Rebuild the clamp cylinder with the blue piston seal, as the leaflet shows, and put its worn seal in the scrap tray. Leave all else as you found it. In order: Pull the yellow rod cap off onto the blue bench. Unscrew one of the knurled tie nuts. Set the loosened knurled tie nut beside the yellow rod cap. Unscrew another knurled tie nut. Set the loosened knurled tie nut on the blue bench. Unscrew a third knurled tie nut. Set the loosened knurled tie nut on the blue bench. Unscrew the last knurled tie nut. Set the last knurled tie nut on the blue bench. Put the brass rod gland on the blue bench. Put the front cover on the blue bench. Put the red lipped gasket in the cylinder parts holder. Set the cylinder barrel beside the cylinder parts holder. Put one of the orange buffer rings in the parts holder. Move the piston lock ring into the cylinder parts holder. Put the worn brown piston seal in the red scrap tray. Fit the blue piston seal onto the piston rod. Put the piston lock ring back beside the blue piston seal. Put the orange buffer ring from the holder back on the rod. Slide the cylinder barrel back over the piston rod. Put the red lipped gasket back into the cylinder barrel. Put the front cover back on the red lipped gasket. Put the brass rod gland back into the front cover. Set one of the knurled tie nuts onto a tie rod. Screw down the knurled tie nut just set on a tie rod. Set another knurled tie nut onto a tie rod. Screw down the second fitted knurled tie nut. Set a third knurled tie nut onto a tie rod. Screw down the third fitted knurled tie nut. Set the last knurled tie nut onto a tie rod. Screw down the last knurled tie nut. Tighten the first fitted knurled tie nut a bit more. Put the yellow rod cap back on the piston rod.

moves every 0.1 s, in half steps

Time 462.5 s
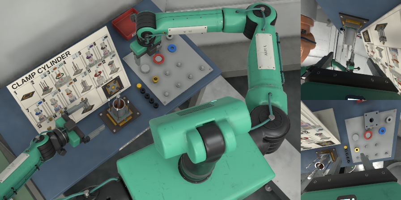C565 R502816439501600501577499563061e595752438 L456827385573520565433501574110e380776273

R455472426
R456478424
R458486425
R457494426
R459502427
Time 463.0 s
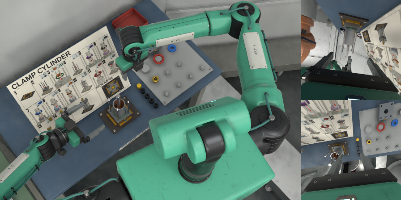C565 R490812419501600501577499563061e580752439 L456827385573520565433501574110e380776273

R458504425
R458504425
R458508431
R469532449
R483558469e472530488
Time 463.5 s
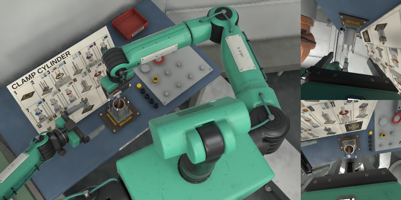C565 R479815402501600501577498563061e564756436 L456827385573520566433501574110e380776273

R496570486e490534492
R504564495499500502500e498532493
R505550497
R503530499
R505516497
